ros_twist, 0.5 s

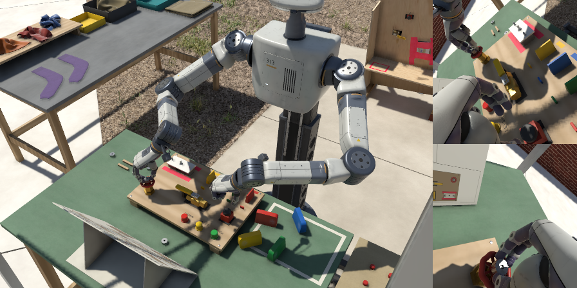R 604 -293 957, 0 0 -100, 69 -72 0, 14, tips 14 33 123, 23 63 125, 6 61 124, -10 43 56, -22 41 51. L 550 30 992, 0 -1 -100, 0 100 -1, 41, tips 15 -19 124, 24 -75 126, 7 -74 125, -10 -40 66, -22 -39 60. Base. Camera 1294 532 2013, -61 -44 -65, -57 82 -3

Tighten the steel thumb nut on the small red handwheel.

right_twist: {linear: {x: -0.001, y: -0.002, z: 0.005}, angular: {x: -0.01, y: 0.02, z: 1.13}}
right_gripper: {position: 0.020}
right_thumb: {thumb_x: -0.003, thumb_y: -0.015, thumb_z: 0.002}
right_index: {index_x: 0.000, index_y: 0.011, index_z: 0.002}
right_middle: {middle_x: 0.000, middle_y: 0.009, middle_z: 0.003}
right_ring: {ring_x: 0.000, ring_y: 0.000, ring_z: 0.000}
right_little: {little_x: 0.000, little_y: 0.000, little_z: 0.000}
left_twist: {linear: {x: 0.000, y: 0.000, z: 0.000}, angular: {x: 0.00, y: 0.00, z: 0.00}}
left_gripper: {position: 0.041}
left_thumb: {thumb_x: 0.000, thumb_y: 0.000, thumb_z: 0.000}
left_index: {index_x: 0.000, index_y: 0.000, index_z: 0.000}
left_middle: {middle_x: 0.000, middle_y: 0.000, middle_z: 0.000}
left_ring: {ring_x: 0.000, ring_y: 0.000, ring_z: 0.000}
left_little: {little_x: 0.000, little_y: 0.000, little_z: 0.000}
cmd_vel: {linear: {x: 0.000, y: 0.000}, angular: {z: 0.000}}
